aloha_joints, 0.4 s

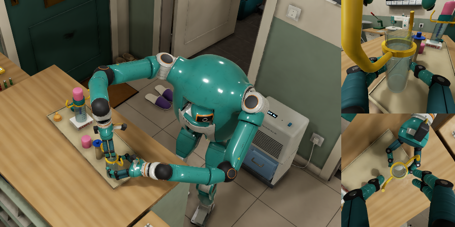R joints 112 56 -63 70 102 -106 6, 571 -189 187, -6 10 -99, 80 60 1, 60, tips 0 -39 145, 12 39 146, -12 38 146. L joints 70 17 -34 79 -96 44 -131, 571 -182 77, 19 -95 -25, -98 -19 0, 48, tips 0 33 145, 12 -32 146, -12 -33 146. Torso joints 430. Base. Camera 1439 495 1500, -63 -31 -71, -49 87 6
[1.225, 0.302, -0.586, 1.380, -1.674, 0.766, -2.285, 0.38, 0.000, 0.033, 0.145, 0.012, -0.032, 0.146, -0.012, -0.033, 0.146, 1.947, 0.977, -1.097, 1.224, 1.785, -1.855, 0.102, 0.48, 0.000, -0.039, 0.145, 0.012, 0.039, 0.146, -0.012, 0.038, 0.146, 0.430, 0.000, 0.000, 0.000]

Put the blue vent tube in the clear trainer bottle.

[1.227, 0.303, -0.586, 1.379, -1.676, 0.768, -2.283, 0.27, 0.000, 0.004, 0.135, 0.012, -0.009, 0.140, -0.012, -0.010, 0.140, 2.035, 1.147, -1.203, 1.316, 1.849, -1.865, 0.248, 0.26, 0.000, -0.024, 0.145, 0.012, 0.023, 0.146, -0.012, 0.024, 0.146, 0.430, 0.000, 0.000, 0.000]
